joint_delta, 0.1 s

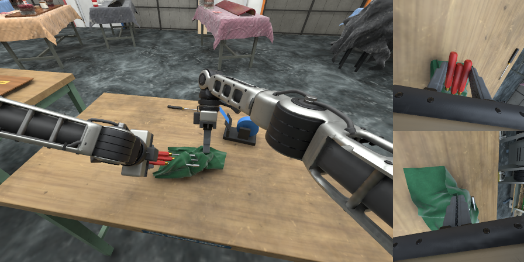R joints 79 -10 -86 22 100 -109 -53, 473 -11 926, -54 3 -84, -84 4 55, 2. L joints 101 44 -125 127 43 -62 7, 435 159 919, 53 -3 -85, 84 -6 53, 42. Torso joints 446. Base. Camera 123 4 1325, 73 3 -68, 5 -100 0

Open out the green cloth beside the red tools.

R503507500515498500510498 L499500498506498495499493 B500500500
